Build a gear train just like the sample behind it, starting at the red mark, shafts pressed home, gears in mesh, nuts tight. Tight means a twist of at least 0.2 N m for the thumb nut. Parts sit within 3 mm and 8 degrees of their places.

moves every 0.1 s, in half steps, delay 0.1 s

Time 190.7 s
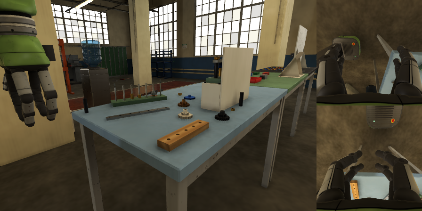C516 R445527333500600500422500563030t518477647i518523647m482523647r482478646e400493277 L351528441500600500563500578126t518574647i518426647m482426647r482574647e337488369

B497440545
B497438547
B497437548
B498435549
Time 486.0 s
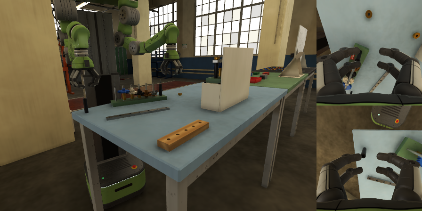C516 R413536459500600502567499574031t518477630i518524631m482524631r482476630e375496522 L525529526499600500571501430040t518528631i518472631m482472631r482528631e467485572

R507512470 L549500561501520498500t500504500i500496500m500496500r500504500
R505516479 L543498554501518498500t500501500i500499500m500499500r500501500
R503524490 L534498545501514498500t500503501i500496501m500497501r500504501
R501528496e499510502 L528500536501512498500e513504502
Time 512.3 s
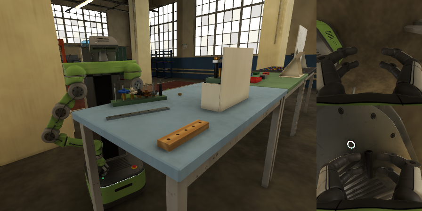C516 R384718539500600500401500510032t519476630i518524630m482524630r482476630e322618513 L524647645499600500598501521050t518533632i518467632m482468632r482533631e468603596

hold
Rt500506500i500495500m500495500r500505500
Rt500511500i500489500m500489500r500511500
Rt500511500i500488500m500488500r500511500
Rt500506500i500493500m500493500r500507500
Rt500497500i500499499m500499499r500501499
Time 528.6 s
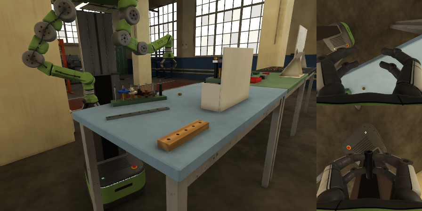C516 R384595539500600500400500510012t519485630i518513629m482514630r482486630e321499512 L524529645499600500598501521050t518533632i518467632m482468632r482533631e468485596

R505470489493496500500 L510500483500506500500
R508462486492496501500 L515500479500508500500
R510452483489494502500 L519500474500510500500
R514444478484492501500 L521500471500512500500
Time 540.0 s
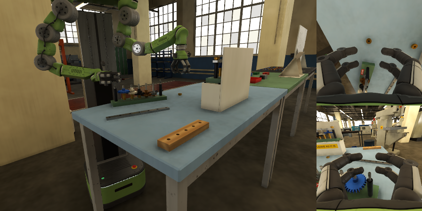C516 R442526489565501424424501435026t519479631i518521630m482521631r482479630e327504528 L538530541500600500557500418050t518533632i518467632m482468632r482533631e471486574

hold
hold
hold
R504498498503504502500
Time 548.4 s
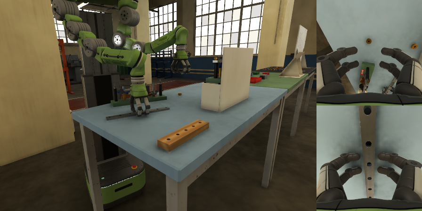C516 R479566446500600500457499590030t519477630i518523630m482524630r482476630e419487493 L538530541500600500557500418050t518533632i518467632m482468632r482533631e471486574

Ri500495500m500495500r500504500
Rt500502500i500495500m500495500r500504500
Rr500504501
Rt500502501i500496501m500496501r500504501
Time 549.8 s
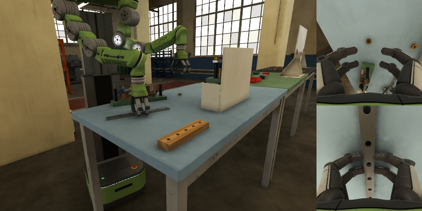C516 R479566446500600500457500590018t519482630i518517630m482517630r482482630e419487493 L538530541500600500557500418050t518533632i518467632m482468632r482533631e471486574

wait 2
R496500502
R496498502
R496494502
R496492502
R497488500
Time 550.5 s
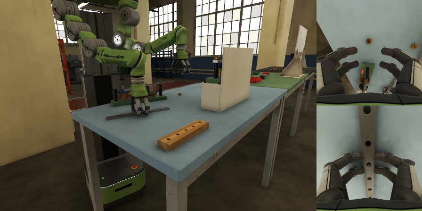C516 R479566446499600501457499590018t519482630i518517630m482517630r482482630e419488493 L538530541500600500557500418050t518533632i518467632m482468632r482533631e471486574

R497486500
R497488500
R497488500
R497486500
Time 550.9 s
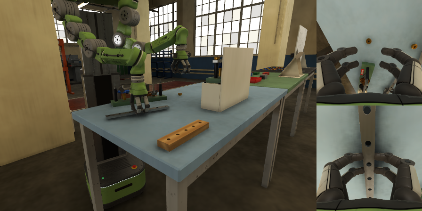C516 R479564446500600501457499590018t519482630i518517630m482517630r482482630e418488493 L538530541500600500557500418050t518533632i518467632m482468632r482533631e471486574

R497486500
hold
hold
hold
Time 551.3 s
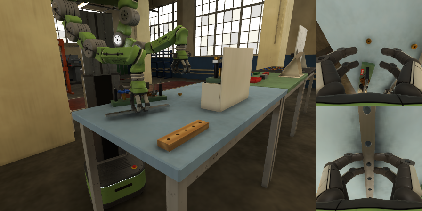C516 R479563446500600500457499590018t519482630i518517630m482517630r482482630e418488493 L538530541500600500557500418050t518533632i518467632m482468632r482533631e471486574

R497492508
R496484512
R497478515
R495472516
R495468521
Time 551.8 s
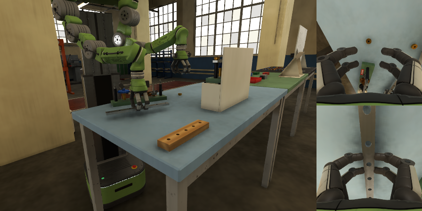C516 R478559449500600500457500590018t519482630i518517630m482517630r482482630e417490496 L538530541500600500557500418050t518533632i518467632m482468632r482533631e471486574

R495464524
R495458526
R495452531
R494448535
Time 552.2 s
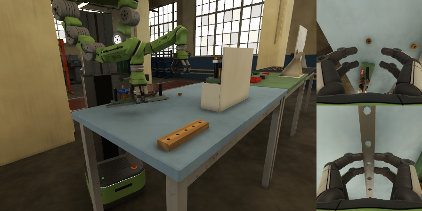C516 R478550454500600500457500590018t519482630i518517630m482517630r482482630e415492500 L538530541500600500557500418050t518533632i518467632m482468632r482533631e471486574

R493446540
R494446542
R493450547
R492458551
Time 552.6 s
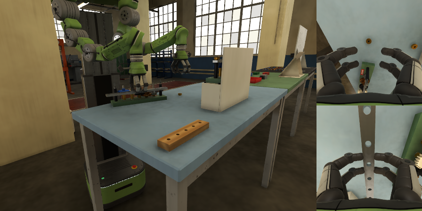C516 R477539463500600500457500590018t519482630i518517630m482517630r482482630e413493504 L538530541500600500557500418050t518533632i518467632m482468632r482533631e471486574

R492466558502502501500
R492474561
R493482564
R492486561
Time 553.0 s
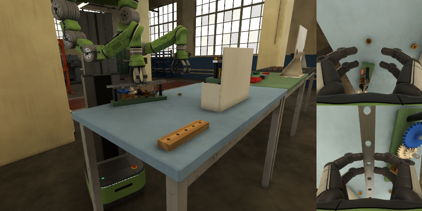C516 R476534474500600500458500591018t519482630i518517630m482517630r482482630e410494511 L538530541500600500557500418050t518533632i518467632m482468632r482533631e471486574

R490488557502502501500
R492492551
R494494545
R494494538
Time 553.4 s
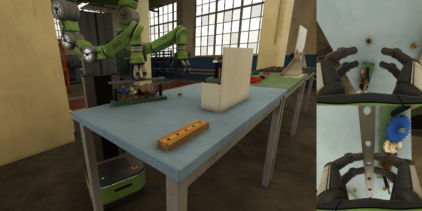C516 R474532487500600500458500591018t519482630i518517630m482517630r482482630e407495516 L538530541500600500557500418050t518533632i518467632m482468632r482533631e471486574

R494496535
R494498532
R495498531
R495500531
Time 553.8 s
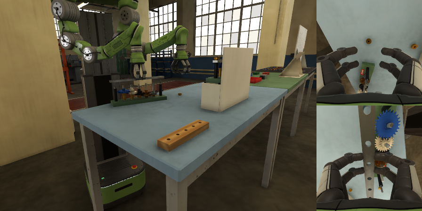C516 R474532494500600500458499591018t519482630i518517630m482517630r482482630e405496519 L538530541500600500557500418050t518533632i518467632m482468632r482533631e471486574

R495502534
R494502532
R495500531
R494502528
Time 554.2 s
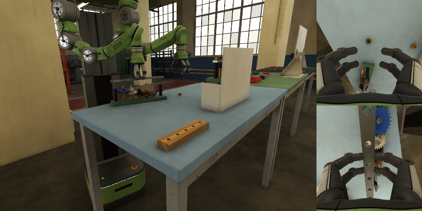C516 R473532500500600500458500591018t519482630i518517630m482517630r482482630e404497522 L538530541500600500557500418050t518533632i518467632m482468632r482533631e471486574

R495502526
R496500522
R497500515
R496500509
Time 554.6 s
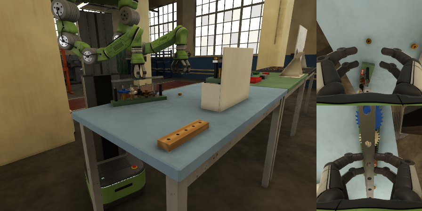C516 R473533505500600501458499591018t519482630i518517630m482517630r482482630e403497524 L538530541500600500557500418050t518533632i518467632m482468632r482533631e471486574

Rt499514491i501477485m501477486r501524486
hold
hold
R498500499500502500500
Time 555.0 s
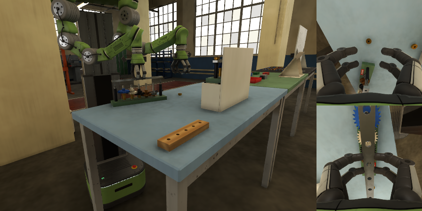C516 R473533506500600501458499591018t518482630i518516630m482517630r482483630e402498524 L538530541500600500557500418050t518533632i518467632m482468632r482533631e471486574

R498502499499502502500
R498502499
R497502500e497496500
R497502500
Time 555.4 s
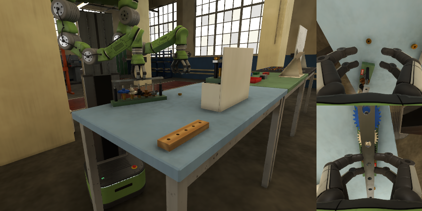C516 R473534505499600500459499591018t518482630i518516630m482517630r482483630e403497524 L538530541500600500557500418050t518533632i518467632m482468632r482533631e471486574

R497502500
hold
hold
hold
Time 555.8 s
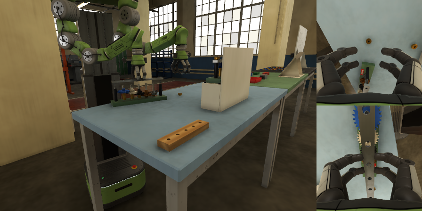C516 R473535505499600500459499591018t518482630i518516630m482517630r482483630e403497524 L538530541500600500557500418050t518533632i518467632m482468632r482533631e471486574

R497498500t501513493i500479488m500479488r500520489
Rt501511494i500482489m500482490r500518490e494492501
R496498499t500510494i500483490m500483491r500517491
R496498499t500509495i500484491m500485492r500516492e494492501
Ri500485492r500515493
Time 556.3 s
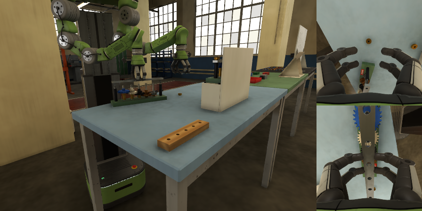C516 R473535505499600500459499591018t518482630i518517630m482517630r482483630e402497524 L538530541500600500557500418050t518533632i518467632m482468632r482533631e471486574

Rt500508495i500486492m500486492r500514493
Rm500486493
Rm500487493
Rt500507496i500487493r500513494
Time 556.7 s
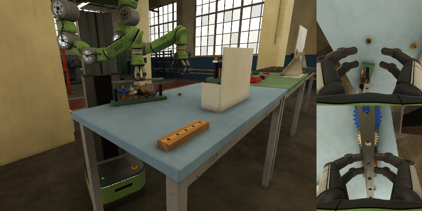C516 R473535505499600500459499591019t518482630i518516630m482517630r482482630e402496524 L538530541500600500557500418050t518533632i518467632m482468632r482533631e471486574

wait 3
R498498499500502500500
hold
Re496490502
hold
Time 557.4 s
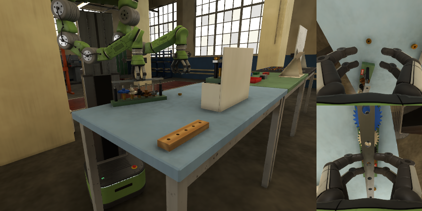C516 R473535505499600500460499592019t518482630i518516630m482517630r482482630e402496524 L538530541500600500557500418050t518533632i518467632m482468632r482533631e471486574

hold
hold
R496498502
Re493490502
R498498503
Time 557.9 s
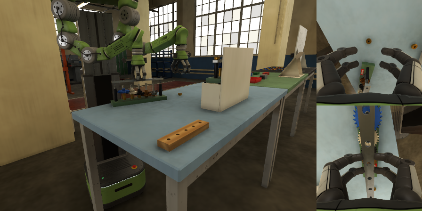C516 R473535505499600500460499592019t518482630i518516630m482517630r482482630e402495524 L538530541500600500557500418050t518533632i518467632m482468632r482533631e471486574

Re494490501
R497500500
R497500500
R497500500
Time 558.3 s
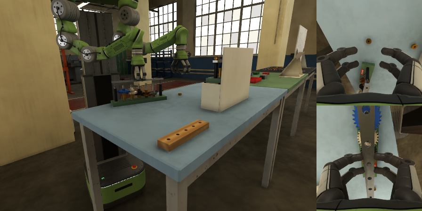C516 R473535505499600500460499592019t518482630i518516630m482517630r482482630e402495524 L538530541500600500557500418050t518533632i518467632m482468632r482533631e471486574

R497500500
hold
hold
hold
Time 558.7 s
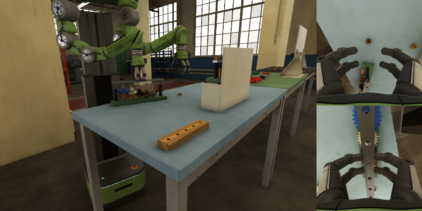C516 R473536505499600500460499592019t518482630i518516630m482517630r482482630e401495524 L538530541500600500557500418050t518533632i518467632m482468632r482533631e471486574

R497498500
R497500500
hold
R497500500
R497500500
R496500502
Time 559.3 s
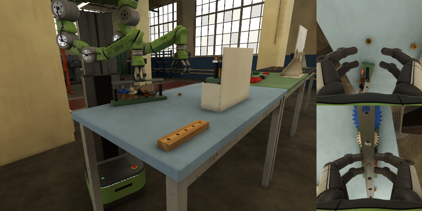C516 R473536505499600500460499592019t518482630i518516630m482517630r482482630e401495524 L538530541500600500557500418050t518533632i518467632m482468632r482533631e471486574

R496500502
R497502500
R497502500
R497502500
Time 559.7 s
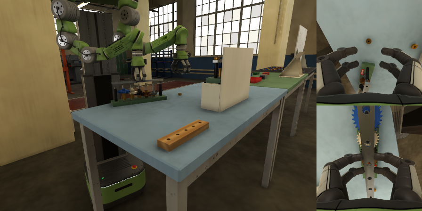C516 R473537505499600500460499592019t518482630i518516630m482517630r482482630e401496524 L538530541500600500557500418050t518533632i518467632m482468632r482533631e471486574

R497504500
R497504500
hold
hold
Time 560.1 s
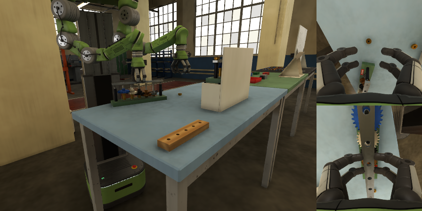C516 R473538505499600500460499592019t518482630i518516630m482517630r482482630e401496524 L538530541500600500557500418050t518533632i518467632m482468632r482533631e471486574

hold
R499498502500500497500
R499500502
R497502500501500498500
R497504500501500498500
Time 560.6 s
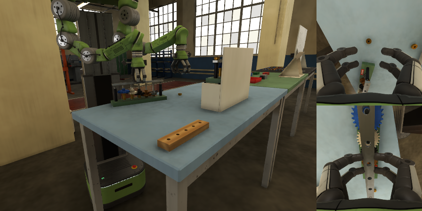C516 R473538505500600500460500592019t518482630i518516630m482517630r482482630e401497524 L538530541500600500557500418050t518533632i518467632m482468632r482533631e471486574

R497504500
R497502500
R496502502
R496504502
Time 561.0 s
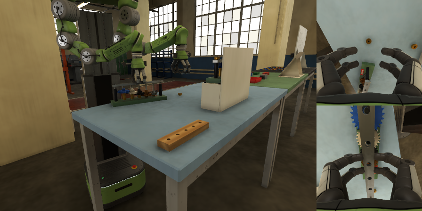C516 R473540505500600501460500592019t518482630i518516630m482517630r482482630e400498524 L538530541500600500557500418050t518533632i518467632m482468632r482533631e471486574

R496506502
R499504502
R497504500
R497504500
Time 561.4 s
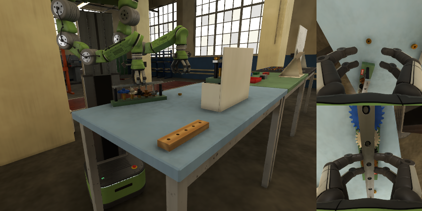C516 R473541505500600501460499592019t518482630i518516630m482517630r482482630e400498524 L538530541500600500557500418050t518533632i518467632m482468632r482533631e471486574

R497504500t500507497i499488494r499513493
R499502502
R497502500
hold
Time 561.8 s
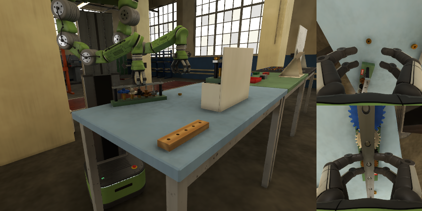C516 R473542505500600501460500592019t518482630i518516630m482517630r482482630e400499524 L538530541500600500557500418050t518533632i518467632m482468632r482533631e471486574

R497500500
hold
hold
hold
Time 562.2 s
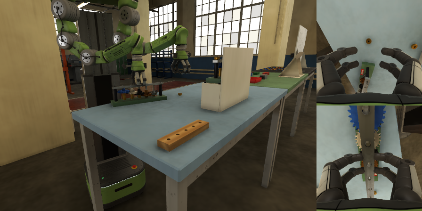C516 R473543505500600501460499592019t518482630i518516630m482517630r482482630e400499524 L538530541500600500557500418050t518533632i518467632m482468632r482533631e471486574

Rt500504498i500494497m500493497r500507497 L497502500500494500500
Rt500500499i500499500m500499500r500501500 L497508500500486500500
R497488500t500499500i500501500m500501500r500499500 L496512502500480500500
R497476500t500498500i500501500m500501500r500499500 L496514502500478500500
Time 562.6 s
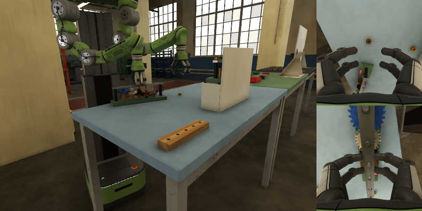C516 R473542505500600501460500592021t518480630i518517631m482518631r482481631e400499524 L538532541500600500564500423050t518533632i518467632m482468632r482533631e471487574

R497464500t500498500i500502500m500502500r500498500 L497514500500474500500
R496458499t500497500i500503500m500503500r500498500 L497516500500472500500t500499500i500501500r500499500
R490456493t500495500i500507500m500507500r500494500 L494518501500470500500t500499499i500501499m500500499r500499499
R483458485 L494518501500470500500i500501500m500500499r500499500
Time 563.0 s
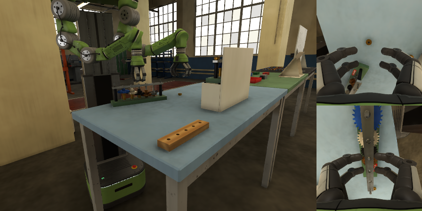C516 R472532504501600501460500592030t518476630i518522631m482522631r482478631e401495524 L538536542499600500580501440048t518532631i518468632m482468631r482532631e471490574

R471468472i500505500 L497518500501470498500t500498499i500504499m500504499r500496499
R461476459 L497518500501470498500t500499499i500502499m500502499r500498499
R450482446 L497518500500470500500t500499500i500502499m500503499r500497499
R442486437 L497518500498472499500t500496499i500506498m500507498r500493498
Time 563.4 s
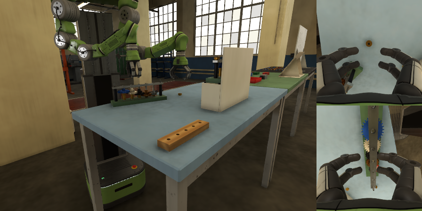C516 R463527494501600501460500592035t518474630i518525631m482525631r482475631e396491522 L538541542499600500591501460044t518530630i518470631m482470630r482530630e470494574

R438490435 L497518500498472499500t500499500i500501500m500501500r500499500
R437488434 L496518502500470500500t500498500
R435488433 L496518502500470500500i500499501m500498501r500502501
R435490433 L497518500500470500500t500500501
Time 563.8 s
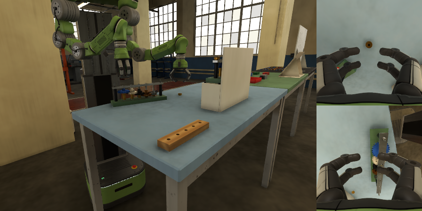C516 R450525479501600501460499592035t518474630i518525631m482525631r482475631e389489520 L538545542499600500598501481040t518528630i518472631m482472630r482528630e470497575

R432492438 L497520500500470500500t500498500i500504499m500504499r500496499
R426494446 L497520500501470498500t500498500i500502500m500502500r500498500
R418496452 L497518500501470498500t500497499i500504499m500503499r500497499
R414500459 L497518500500472500500t500499500i500501500m500501501r500499501
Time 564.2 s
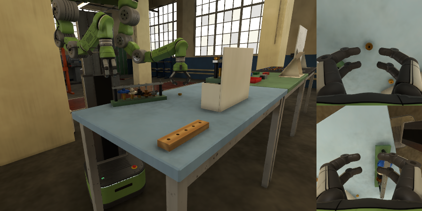C516 R436524469501600501460499592035t518474630i518525631m482525631r482475631e383487519 L538549541499600500600501501036t518526630i518474630m482474630r482526630e470500575

R414502462 L496518502498472499500i500503500m500502500r500498500
R414502462 L496518502498470499500t500497499i500506498m500506498r500494498
R415502460 L499518502500470500500t500501500i500501500m500501500r500499500
R417502461 L500518500500470500500t500497499i500504499m500504499r500496499
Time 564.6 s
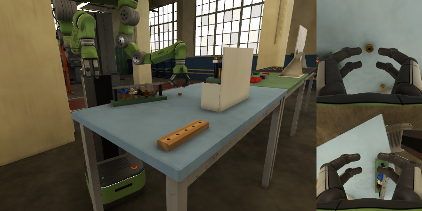C516 R416524459501600501460500592035t518474630i518525631m482525631r482475631e376487520 L538554542499600500597501525031t518525630i518478629m482477629r482523629e469502575

R423502463 L497520500500472500500t500499501i500498502m500499502r500501502
R429500468 L497518500501472498500t500498500i500502500m500502500r500498500
R440502473 L497514500501474498500t500499501i500498501m500499501r500501501
R451502479 L497512500500478500500
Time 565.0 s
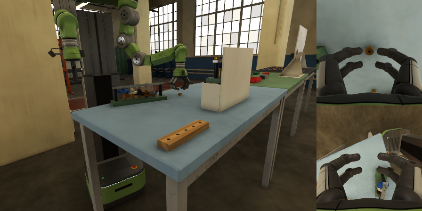C516 R403525453501600501460499592035t518474630i518525631m482525631r482475631e374486520 L537557541500600500590500543029t518523630i518478630m482478630r482522630e469504575

R462500484 L496510502500484500500
R473498490 L499508502498488499500
R486498495 L499504502
hold
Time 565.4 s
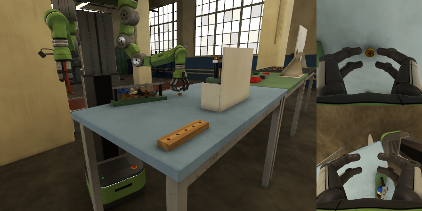C516 R397525450501600501460500592035t518474630i518525631m482525631r482475631e373485519 L537559541500600500586500551030t518523631i518477630m482477630r482523630e468505575

R499500502
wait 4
R499500502
hold
hold
hold
L499504502t500499500i500502500m500501500r500499500
L500512500t500496498i500505498m500505498r500495498
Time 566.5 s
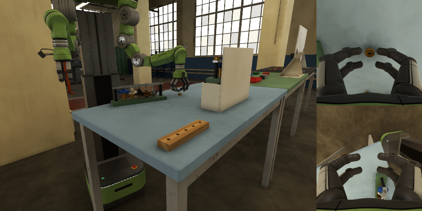C516 R397525450500600501460500592035t518474630i518525631m482525631r482475631e373485519 L537559541500600500586500551029t518523631i518477630m482477630r482523630e468505575

L500518500t500499500i500501500m500501500r500499500
L500520500t500497499i500503499m500504499r500496499
L500520503t500500501i500501501m500501501r500499501
L499518502i500501500m500501500r500499500
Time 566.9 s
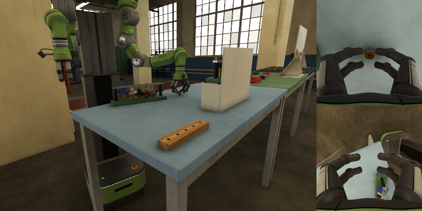C516 R397525450500600501460500592035t518474630i518525631m482525631r482475631e373485519 L538563541500600500586500551024t518520630i518480630m482480630r482520630e469506575

L499514502t500498499i500505499m500505499r500495499
R499498502 L499510502500500500500t500500501i500500501m500500501r500500501
Lt500497499i500504499m500504499r500496499
Lt500499501i500500501m500499501r500501501
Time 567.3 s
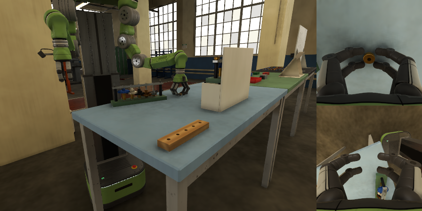C516 R397525450500600501460500592035t518474630i518525631m482525631r482475631e373485519 L538566541499600500586501551019t518518630i518483630m482483630r482517630e469507575

R499500502 Lt500498499i500503499m500503499r500497499
Lt500500501i500499501m500499501r500501501
Lt500498501i500502501m500502501r500498501
Lt500495501i500504501m500504501r500496501
Lt500495500
Lt500495500i500505500m500505500r500495500
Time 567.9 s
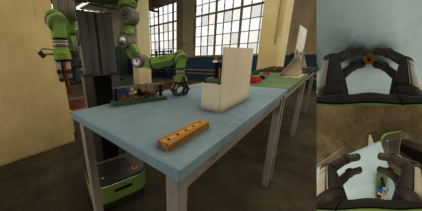C516 R397525450500600501460500592035t518474630i518525631m482525631r482475631e373485519 L538566541499600500586500551013t518515631i518486631m482486631r482514631e469507575

Lt500496500i500505500m500505500r500495500
Li500505500m500505500r500495500
Lt500496500i500505500m500505500r500495500
Lt500496500i500505500m500505500r500495500
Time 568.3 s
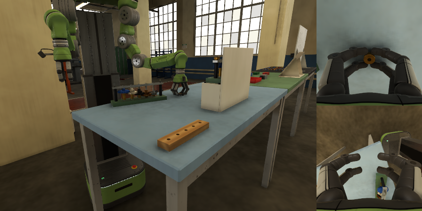C516 R397525450500600501460500592035t518474630i518525631m482525631r482475631e373485519 L538566541499600500586501551002t518510631i518491631m482492631r482508631e469507575

Lt500496500
Lt500499499i500503498m500503498r500497498
Lt500496496i500508494m500509494r500491494
Lt500493493i500514490m500514490r500486490
